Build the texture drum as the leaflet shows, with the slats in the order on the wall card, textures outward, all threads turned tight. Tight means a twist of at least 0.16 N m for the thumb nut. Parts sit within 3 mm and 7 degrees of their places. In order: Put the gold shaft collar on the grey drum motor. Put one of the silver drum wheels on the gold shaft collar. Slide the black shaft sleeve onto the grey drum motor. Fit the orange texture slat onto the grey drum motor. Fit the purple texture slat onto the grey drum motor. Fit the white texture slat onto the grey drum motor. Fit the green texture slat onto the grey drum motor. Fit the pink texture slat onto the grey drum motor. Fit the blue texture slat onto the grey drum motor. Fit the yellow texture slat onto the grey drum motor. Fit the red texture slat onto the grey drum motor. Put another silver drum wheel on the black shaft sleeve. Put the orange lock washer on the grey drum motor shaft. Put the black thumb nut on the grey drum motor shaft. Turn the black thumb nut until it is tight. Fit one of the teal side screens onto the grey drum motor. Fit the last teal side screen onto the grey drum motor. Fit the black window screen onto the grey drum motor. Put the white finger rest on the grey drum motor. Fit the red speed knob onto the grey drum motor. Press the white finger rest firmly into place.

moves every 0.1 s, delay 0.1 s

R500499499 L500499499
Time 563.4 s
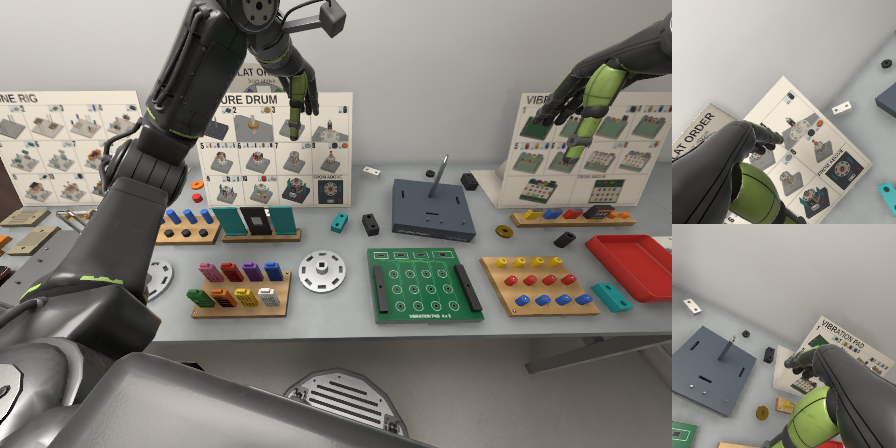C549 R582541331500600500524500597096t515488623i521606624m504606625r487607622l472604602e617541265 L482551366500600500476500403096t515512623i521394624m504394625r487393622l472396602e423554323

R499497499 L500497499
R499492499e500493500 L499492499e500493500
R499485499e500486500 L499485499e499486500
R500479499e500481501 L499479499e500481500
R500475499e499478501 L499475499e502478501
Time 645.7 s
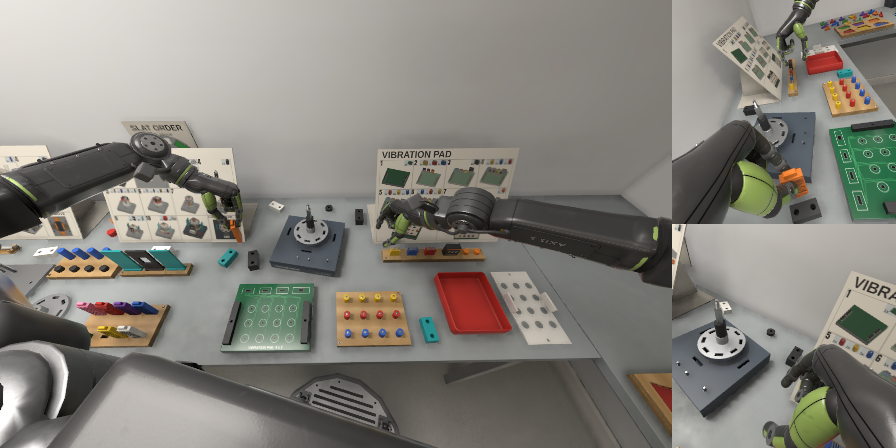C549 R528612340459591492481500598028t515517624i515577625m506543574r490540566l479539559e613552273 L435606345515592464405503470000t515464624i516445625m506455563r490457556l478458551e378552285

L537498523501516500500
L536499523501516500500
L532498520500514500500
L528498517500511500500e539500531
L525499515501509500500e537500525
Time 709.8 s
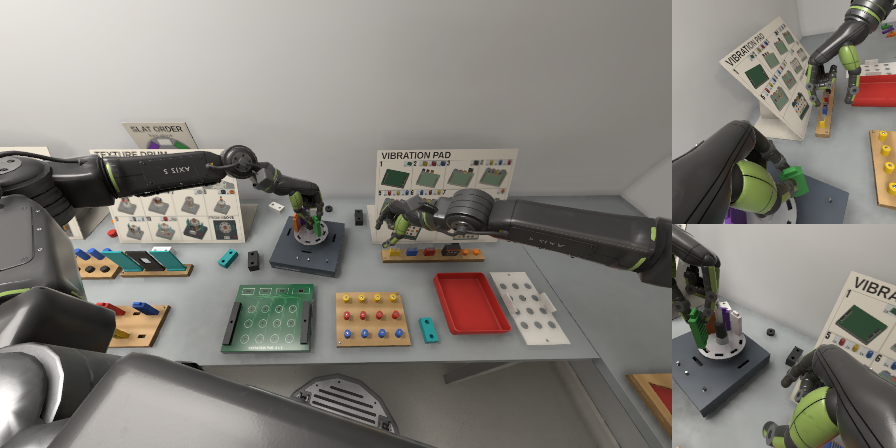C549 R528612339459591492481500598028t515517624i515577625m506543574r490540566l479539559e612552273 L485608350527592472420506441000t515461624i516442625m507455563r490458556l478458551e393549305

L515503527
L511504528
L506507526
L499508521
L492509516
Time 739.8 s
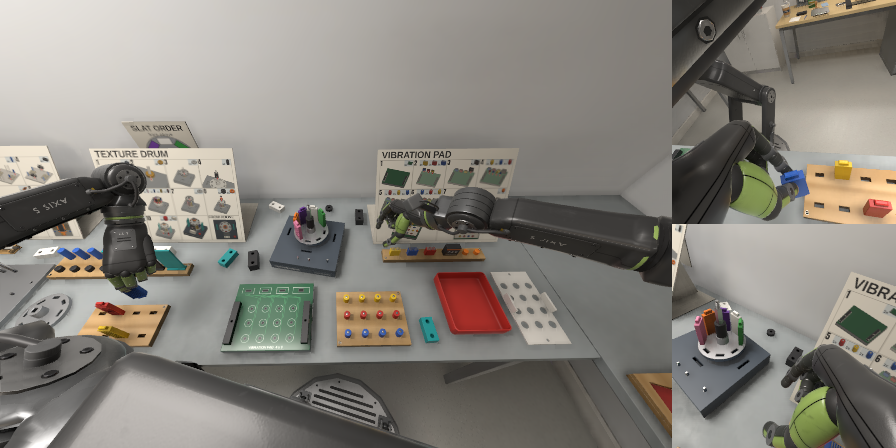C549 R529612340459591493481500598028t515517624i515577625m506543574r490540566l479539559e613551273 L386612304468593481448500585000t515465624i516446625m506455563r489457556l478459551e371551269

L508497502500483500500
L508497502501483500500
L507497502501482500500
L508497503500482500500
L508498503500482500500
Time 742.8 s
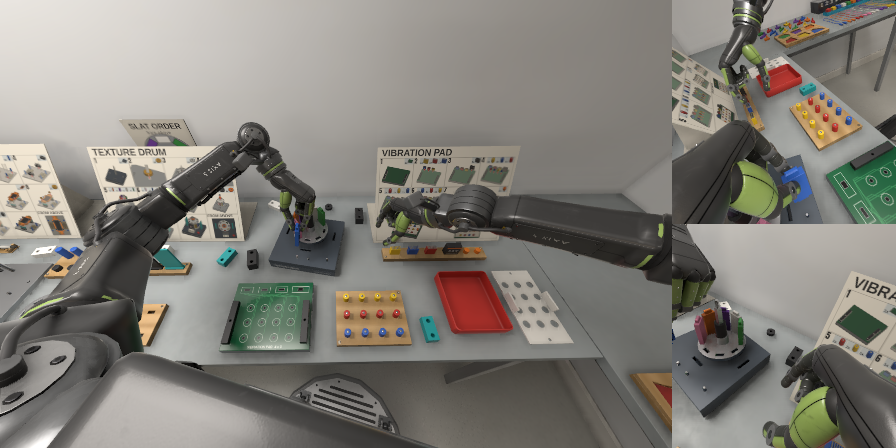C549 R528610339459591492481500598028t515517624i515577625m506543574r490540566l479539559e612550273 L476607342494592461400497508000t518465624i516445626m506455563r489457556l478459551e408578311

L527501517
L524503519
L521505521
L514506521t501472488i506529484
L506507520
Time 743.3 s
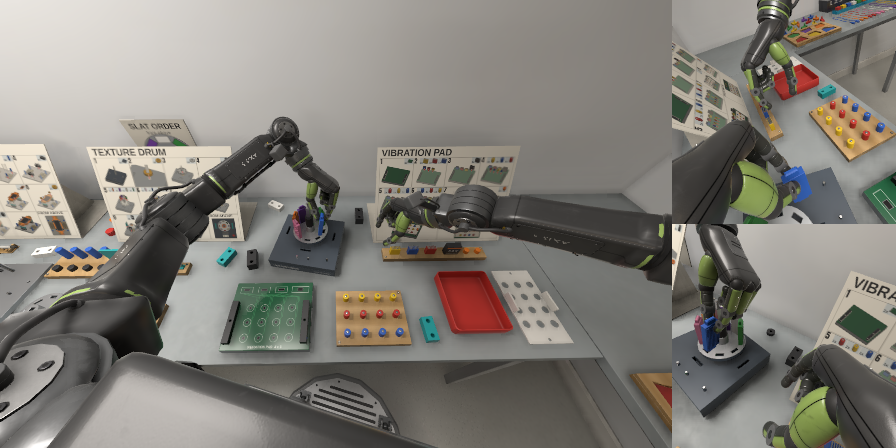C549 R528610339459591492481500598028t515517624i515577625m506543574r490540566l479539559e612550273 L490609353494592460400497508000t518465624i516445626m506455563r489457556l478459551e425577319

L499508517
L494508514
L494508509
L496508505
L498509502
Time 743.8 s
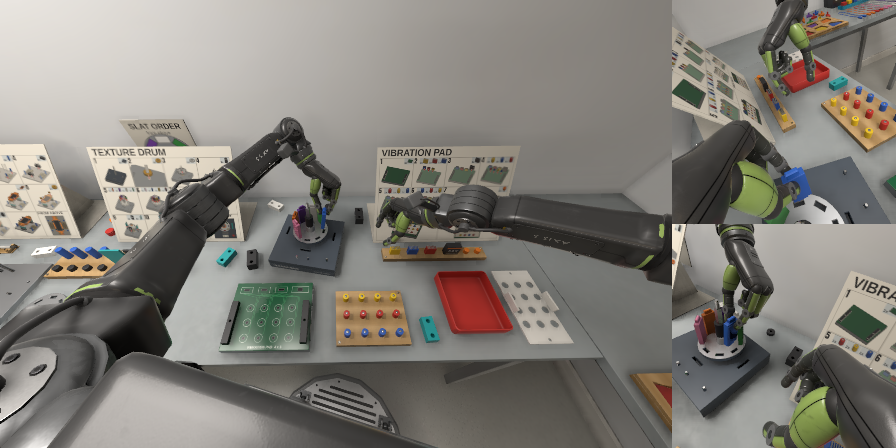C549 R528610339459591492481500598028t515517624i515577625m506543574r490540566l479539559e612550273 L490614362495592461400497508000t517465624i516446625m506455563r489457556l478459551e433575321

L498509499
L499506498
hold
Lt500472487i506529484
hold
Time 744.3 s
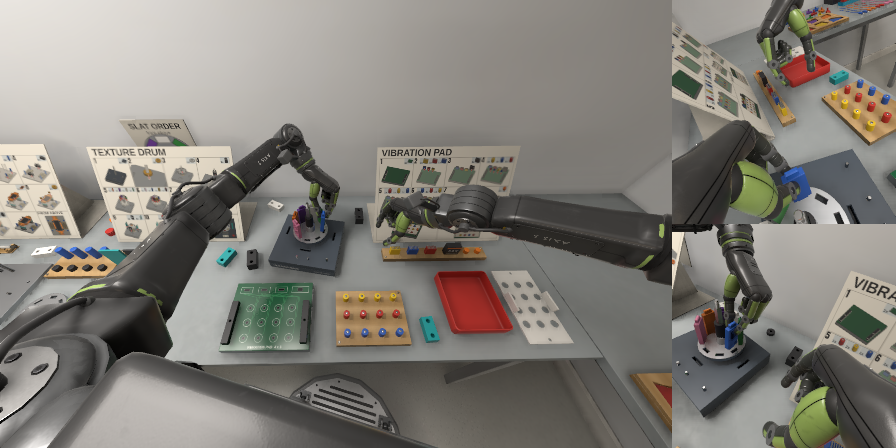C549 R528610339459591492481500598028t515517624i515577625m506543574r490540566l479539559e612550273 L489618363494592461400497508000t517465624i516446625m506455563r489457556l478459551e434576321

hold
L500499499501502498500
L500500499501504496500
L500500499500505496500
L500500499500505496500t507472488
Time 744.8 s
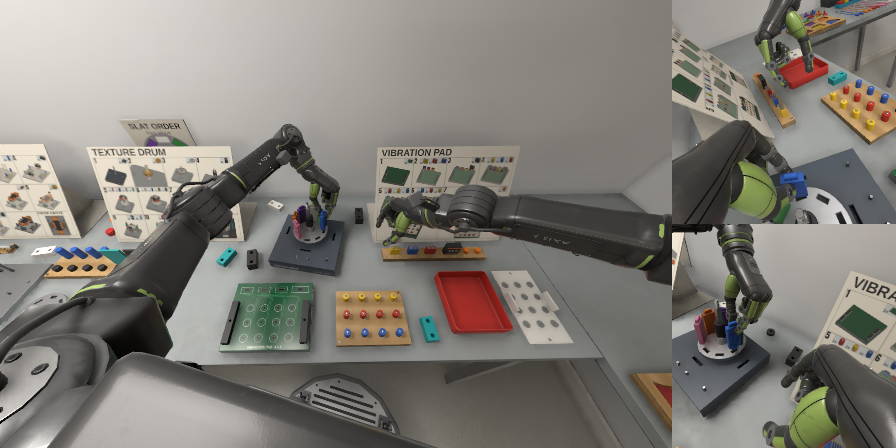C549 R528610339459591492481500598028t515517624i515577625m506543574r490540566l479539559e612550273 L490618363496592462401500511000t512465623i516446625m506455563r489457556l478459551e434576321

L500500500501505495500
L500501500501505495500
L500501499500504497500
L500502498500503498500
L499502498
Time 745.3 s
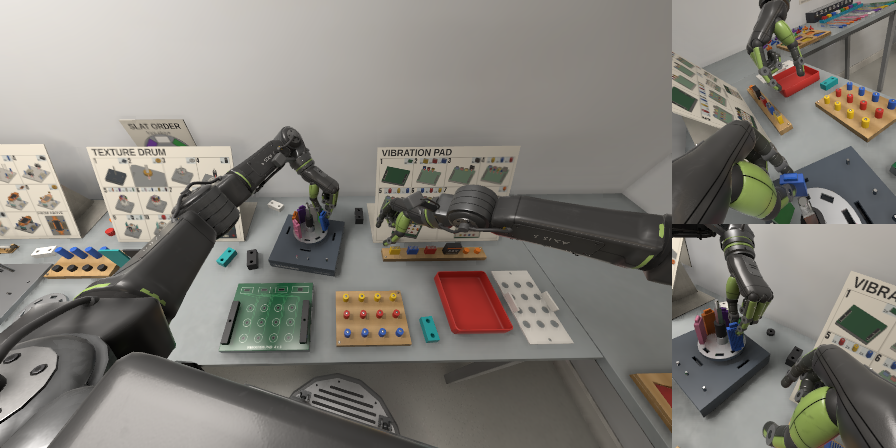C549 R528610339459591492481500598028t515517624i515577625m506543574r490540566l479539559e612550273 L490619364500593462402508520000t512465623i517446625m506455563r489457556l478459551e438576322

hold
Lt509472487
hold
hold
L500499499
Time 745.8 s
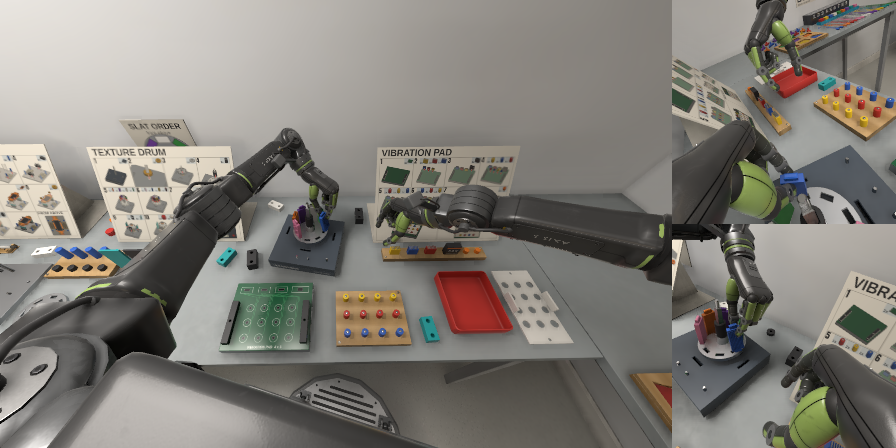C549 R528610339459591492481500598028t515517624i515577625m506543574r490540566l479539559e612550273 L490620364500593463403509521000t513465623i517446625m506455563r489457556l478459551e438576322

hold
L500499498500497502500
L500499498500494504500
L500499499499492505500
L501500499498491505500
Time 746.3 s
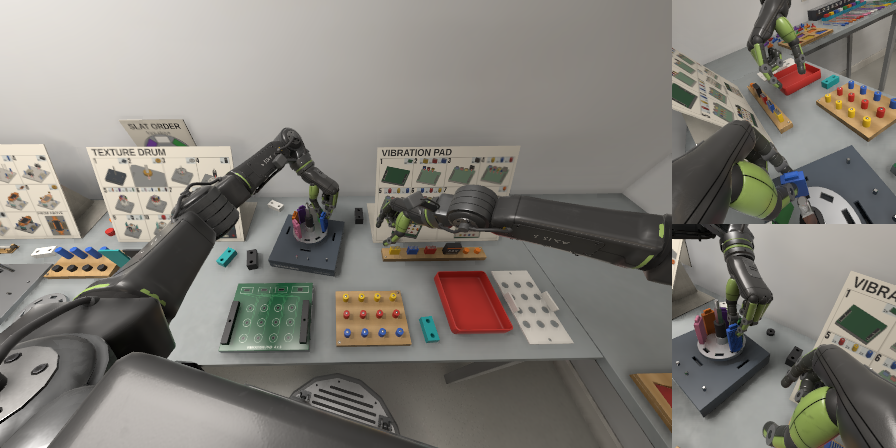C549 R528610339459591492481500598028t515517624i515577625m506543574r490540566l479539559e612550273 L490620364499593463402506516000t514465623i517446625m506455563r489457556l478459551e436576321

L501500499498491505500
L500500499498491505500
L499500499498491505500
L500499499498491505500
L500498498499493503500
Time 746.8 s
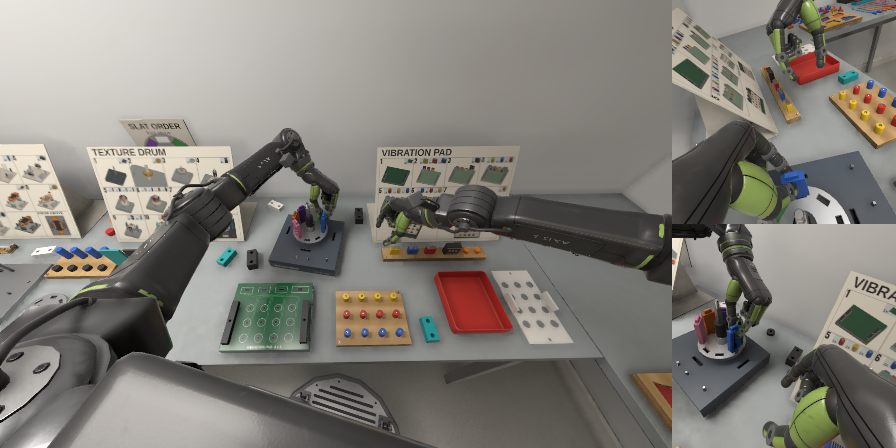C549 R528610339459591492481500598028t515517624i515577625m506543574r490540566l479539559e612550273 L490621364497591458400496499000t515465623i517446625m506455563r489457556l478459551e433577321

L500499498
hold
hold
hold
L500498499501502499500
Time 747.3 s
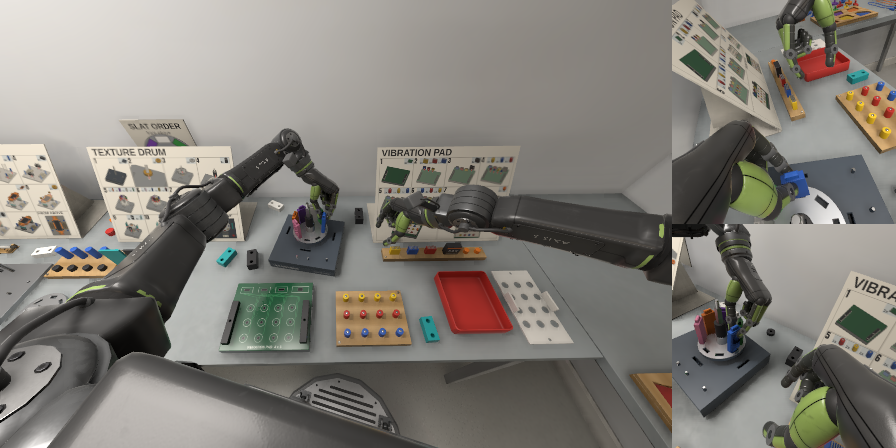C549 R528610339459591492481500598028t515517624i515577625m506543574r490540566l479539559e612550273 L490621364497590457400493493000t515465624i517446625m506455563r489457556l478459551e432577320

L499499499501504498500
L499500499501503498500
L500501499
hold
L499502498
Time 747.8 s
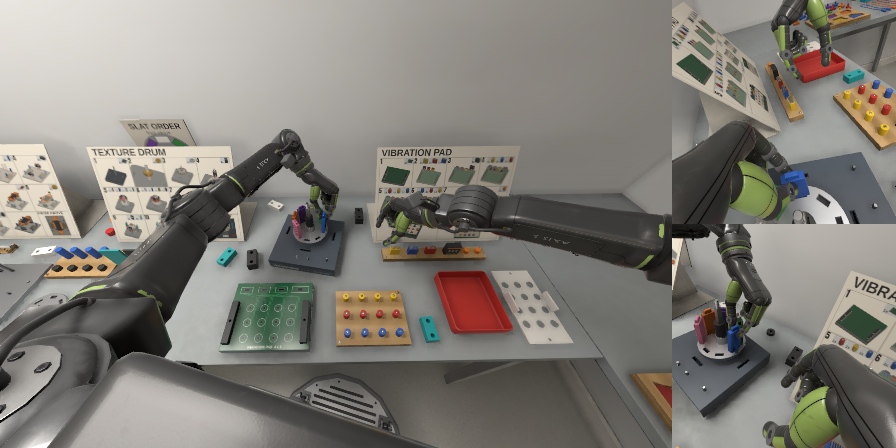C549 R528610339459591492481500598028t515517624i515577625m506543574r490540566l479539559e612550273 L490621364497591458400496497000t515465624i517446625m506455563r489457556l478459551e432577320

L499502498
L499502498501500499500
L499501498
L499501498501500499500
L499501498501501499500
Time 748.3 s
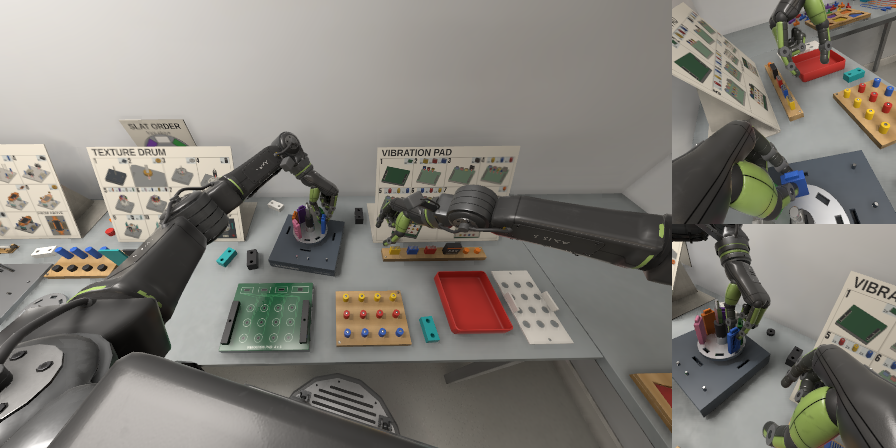C549 R528610339459591492481500598028t515517624i515577625m506543574r490540566l479539559e612550273 L490622364498591459400497497000t515465624i517446625m506455563r489457556l478459551e432578320

hold
Lt507472488i506528485
hold
Lt505478492i504522490
Lt501492498i501508497
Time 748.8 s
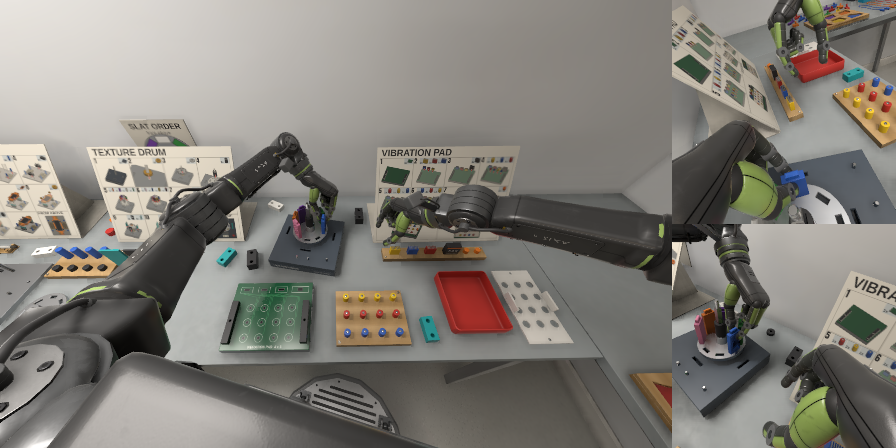C549 R528610339459591492481500598028t515517624i515577625m506543574r490540566l479539559e612550273 L489623364499592460400498498000t515465624i516446625m506455563r489457556l478459551e431579320

Lt500501500i500499500
Lt500503500i500497500
Lt500504500i500495500
hold
Li499495500m500500501r500500501l500500501
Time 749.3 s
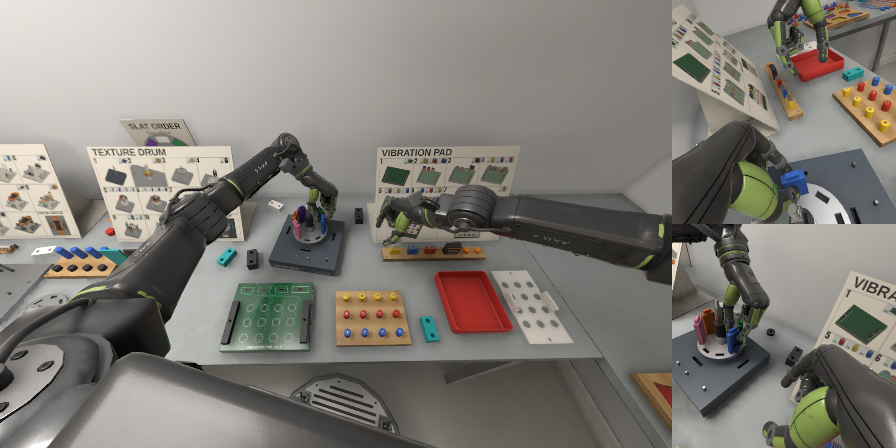C549 R528610339459591492481500598028t515517624i515577625m506543574r490540566l479539559e612550273 L489623364499592460400498498006t515470624i516442625m506455563r489457556l478459551e431579320

Lt500499500m500502504r500502504l500500503
Lm500503505r500501503l500501503
Lm500501506r500502506l501502505
Ll501501503
Lr500500504l500499503
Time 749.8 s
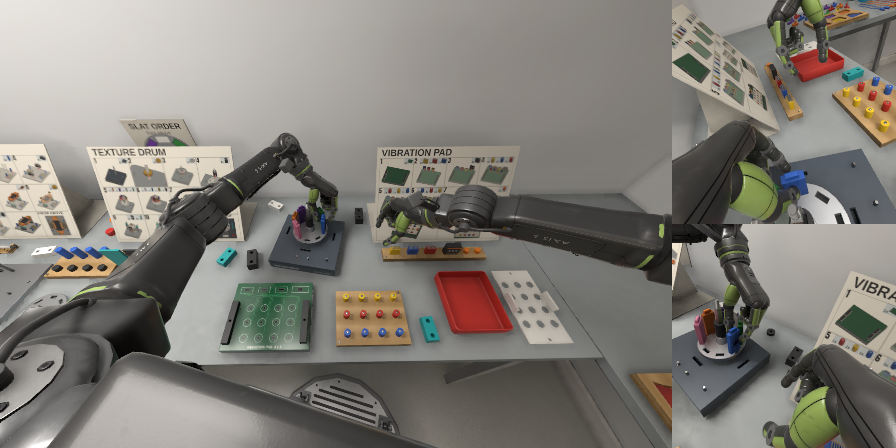C549 R528610339459591492481500598028t515517624i515577625m506543574r490540566l479539559e612550273 L489623364499592460400498498007t515469624i515438625m507458569r490459561l478460556e431579320

Lm500500502r500500502l500500502
L500498499m500500502r500500502
L500492500m500500502r500500502
L500486501501500499500m500500502l501500501
L500482503502500499500l501500501
L500481503502500499500m500499502
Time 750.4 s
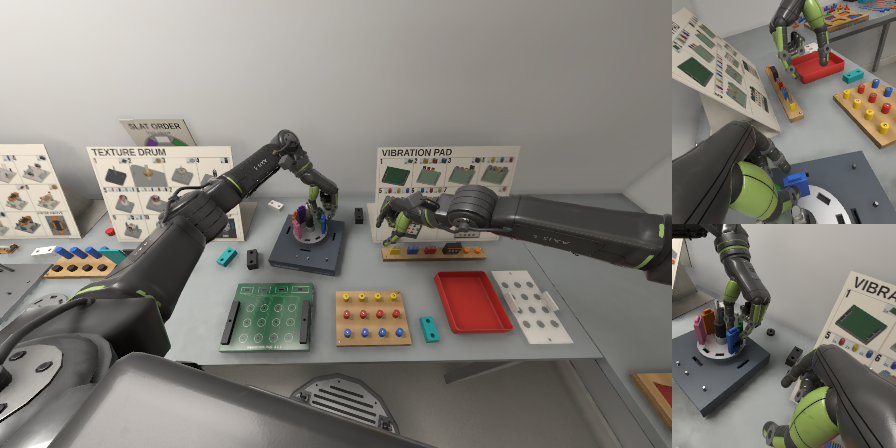C549 R528610339459591492481500598028t515517624i515577625m506543574r490540566l479539559e612550273 L489620364499592460400498498007t515469624i515438625m507457573r490459566l478460559e431577320

L499481502501499499500
L498481499501499499500
L496480492501498499500
L494479486500496500500
L491480480500495500500
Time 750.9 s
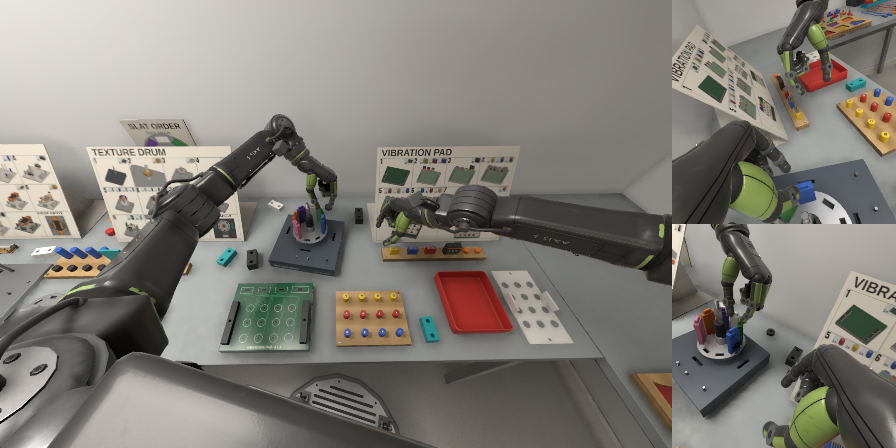C549 R528610339459591492481500598028t515517624i515577625m506543574r490540566l479539559e612550272 L489610365502593463400500496007t515469624i515438625m507456574r490459566l479460559e427574320

L489482477500494500500
L483486477500493500500
L477492479499491499500
L470498478499489499500e462506475
L465501478500488500500t500505500i500495500
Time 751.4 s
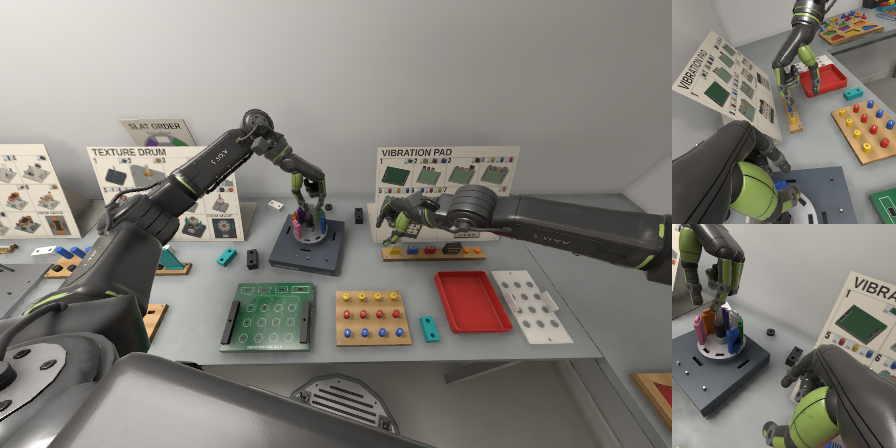C549 R528610339459591492481500598028t515517624i515577625m506543574r490540566l479539559e612550273 L481602354506593463401500483007t515469624i515438625m507456575r490459566l479460559e409575312

L463503477500487500500
L462503476499487500500
L461502476499487500500t500501500
L460503477500487500500
L460504477500486500500
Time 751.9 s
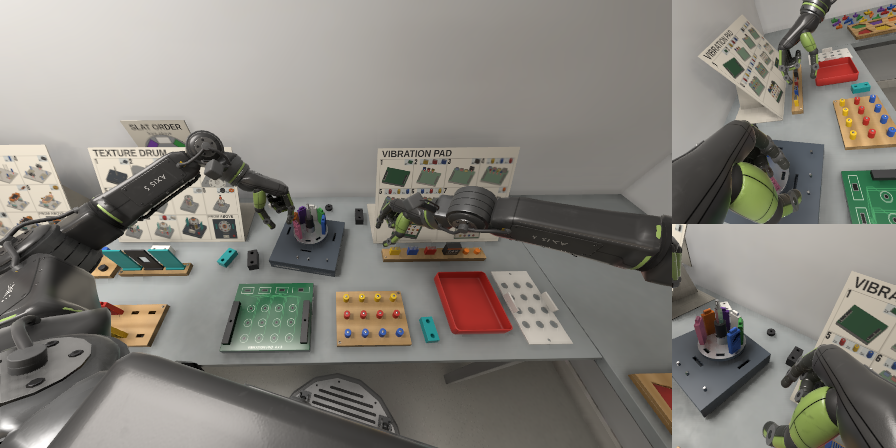C549 R528611339459591492481500598028t515517624i515577625m506543574r490540566l479539559e613551273 L461605342515593466408500460014t515474624i516433625m507456575r490459566l479460559e386573292

L461504477500486500500
L462505478500487500500
L462505479500487500500
L461504479499486500500
L462504478500486500500
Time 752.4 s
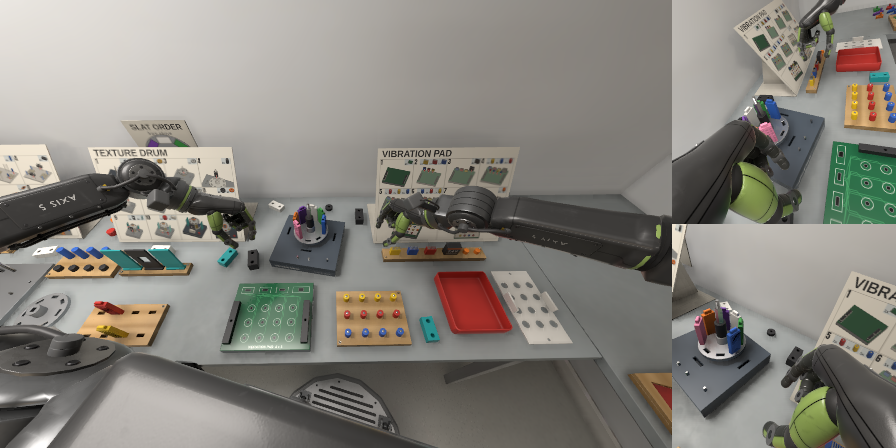C549 R528611340459591492481500598028t515517624i515577625m506543574r490540566l479539559e613551273 L440608330524593471422500437014t515474624i515433625m507456575r490459566l479460559e371548268

L462504478500487500500e501464467
L461503477500487500500e502474466
L462504476500487500500e503480467
L462506475499487500500e504485468
L461506476499486500500e504490469
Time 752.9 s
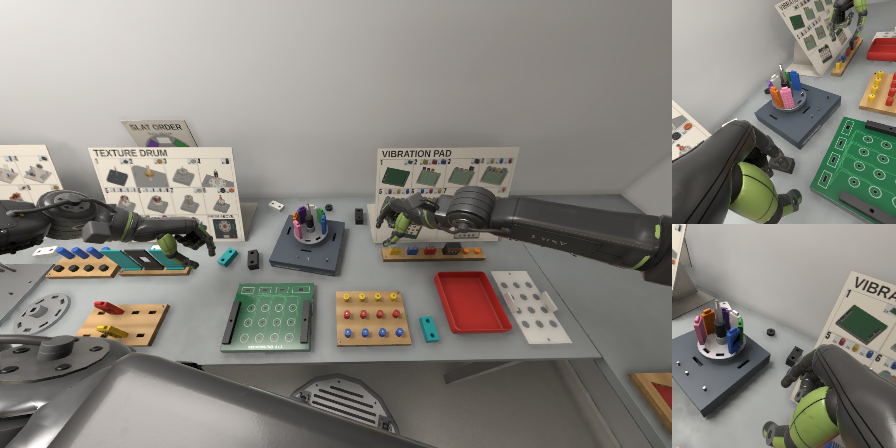C549 R528611340459591492481500598028t515517624i515577625m506543574r490540566l479539559e613551273 L419611319531593478441501419014t515474624i515433625m507456575r490459566l479460559e371528249

L461506476500486501500e504494470
L462506476500487501500
L463506477500487500500
L462506477500487500500
L462506477500487500500
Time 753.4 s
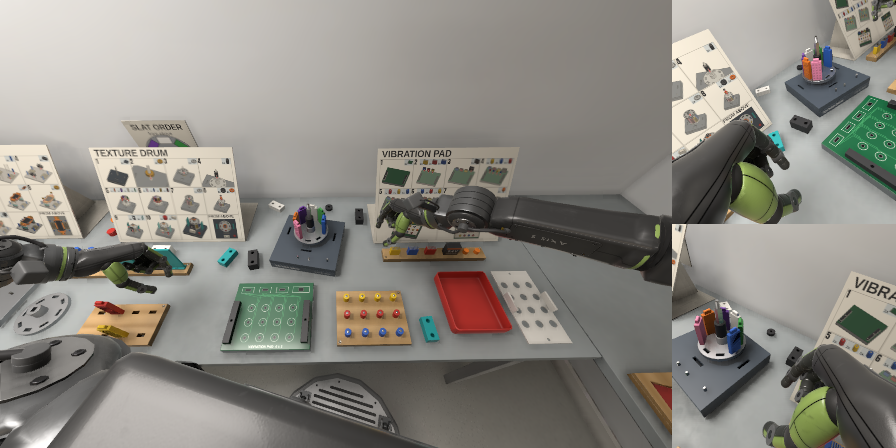C549 R529611340459591492481500598028t515517624i515577625m506543574r490540566l479539559e613551274 L397615307535593487464501407014t515474624i515433625m507456575r490459566l479460559e374525233

L462506477499487500500
L462507477499486501500e504506479
L464507478500487501500
L467505479500488500500
L473505483500490500500
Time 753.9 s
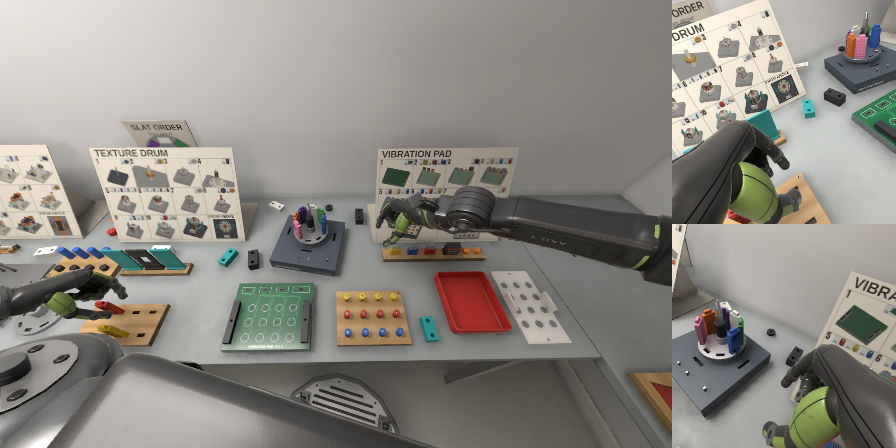C549 R529611340459591492481500598028t515517624i515577625m506543574r490540566l479539559e613551274 L376619295537593496489500401014t515474624i515433625m507456575r490459566l479460559e376527221

L480506488500493501500
L487510493500495501500
L493515495
L497517498500499500500
L499515499
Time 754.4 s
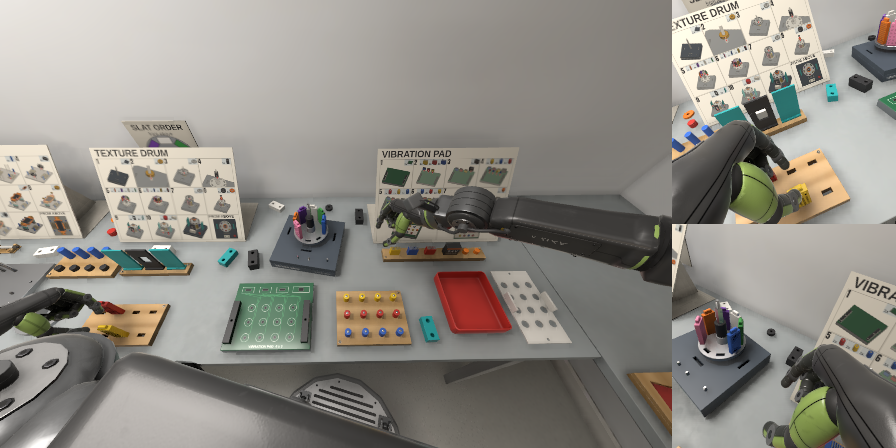C549 R529611340459591492481500598028t515517624i515577625m506543574r490540566l479539559e613551274 L366625289538593501501501400014t515474624i515433625m507456575r490459566l479460559e376532218

L501508500
hold
hold
hold
L501502498500499500500
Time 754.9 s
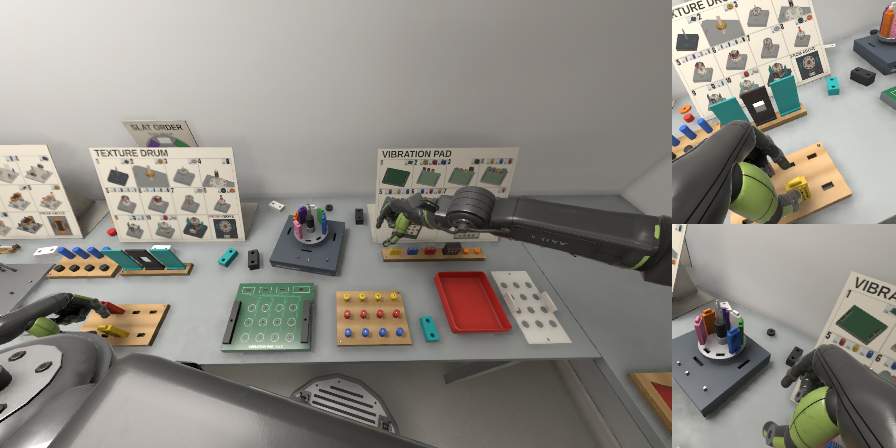C549 R529611340459591492481500598028t515517624i515577625m506543574r490540566l479539559e613551274 L366629289538593501502500400014t515474624i515433625m507456575r490459566l479460559e375535218

L501505498
L501506498499499501500
L501506498499498501500
L501506498500498500500
L501506498
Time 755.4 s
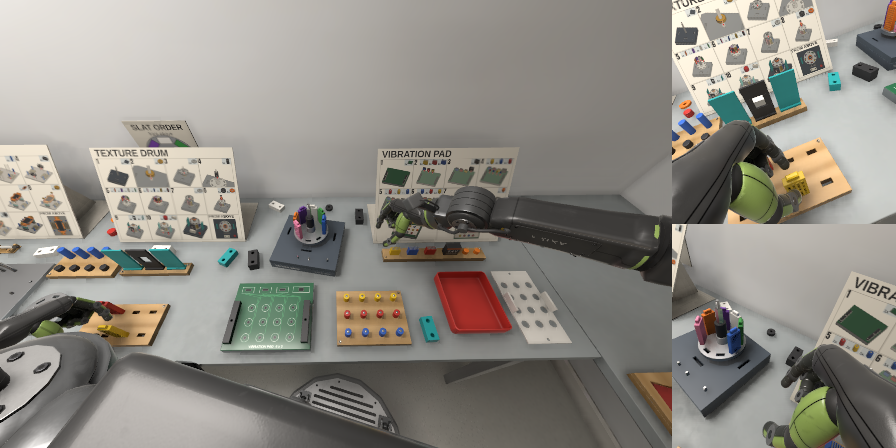C549 R529611340459591492481500598028t515517624i515577625m506543574r490540566l479539559e613551274 L366632288537593501504499400014t515474624i515433625m507456575r490459566l479460559e375536219

hold
hold
L501499500
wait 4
L501499500
hold
hold
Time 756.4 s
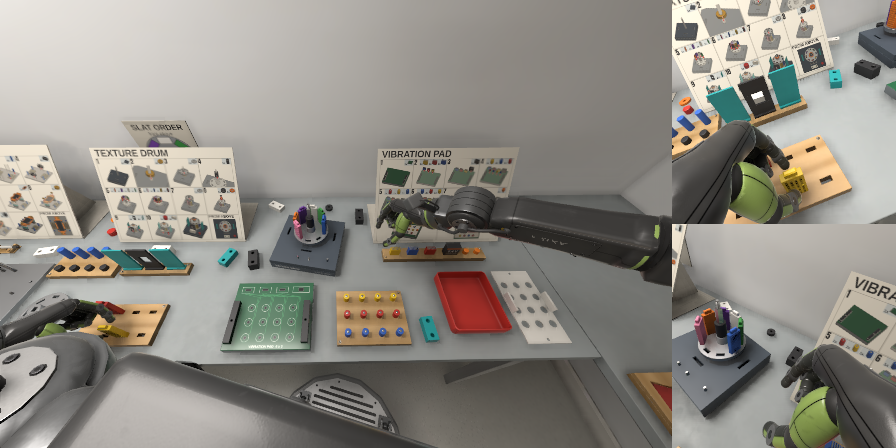C549 R529611340459591492481500598028t515517624i515577625m506543574r490540566l479539559e613551274 L366634288537593502505500400014t515474624i515433625m507456575r490459566l479460559e375537219

Lt500496500i500505500
hold
Lt500496500i500505500
Lt500496500i500505500
Li500505500
Lt500497500i501506500
